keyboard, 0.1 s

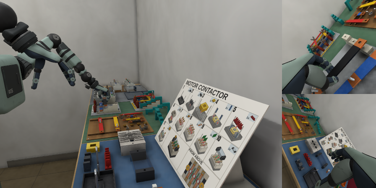R -258 90 545, -1 100 0, 89 1 46, 81, tips 13 -10 103, 18 89 104, 3 90 105, -11 90 102. L -262 339 1265, 6 100 2, -97 6 -22, 15, tips 13 -25 104, 19 -52 105, 6 -52 105, -9 -36 47. Base. Camera 394, -1 23 97, 100 4 0

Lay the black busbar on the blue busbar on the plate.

L> f4 x15
